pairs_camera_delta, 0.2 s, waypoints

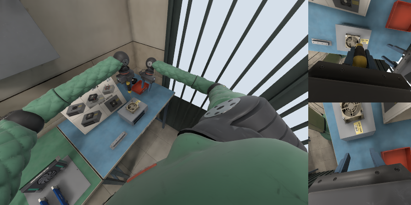R -72 -121 880, -25 84 48, -81 -45 37, 60. L -185 -110 742, 0 64 77, 64 -59 49, 29. Base. Head -38 50. Camera 765, 0 -64 -77

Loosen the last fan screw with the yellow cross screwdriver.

R: position x=+0 y=-1 z=+0 | L: position x=+1 y=+0 z=+0 rotation rx=+0.4 ry=+16.6 rz=+20.1 grip=-29 | base forward=+0 left=+0 turn_left=+0.0 | head pan=+0.5 tilt=+0.0
